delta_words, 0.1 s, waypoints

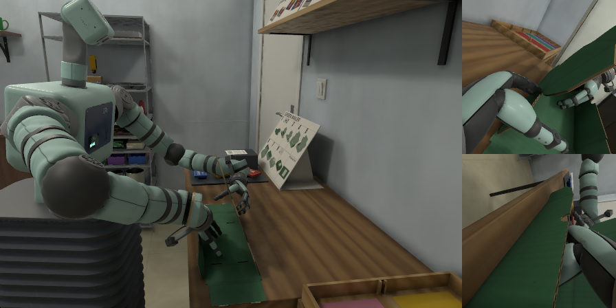R -27 463 760, 51 86 9, -13 -3 99, 81, tips 13 -11 103, 18 86 105, 3 90 105. L -1 419 921, -63 31 -72, -77 -9 63, 81, tips 13 10 103, 18 -81 106, 3 -89 105. Camera 1276, 0 27 96, 100 -2 0

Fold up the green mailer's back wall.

R right 1 down 7 near 3 tipnear 2 cw 1 close 8t500500500i506487502m500500500 L left 4 down 2 tipaway 1 cw 2 tipright 3 close 1t500500500i499507501m499500500
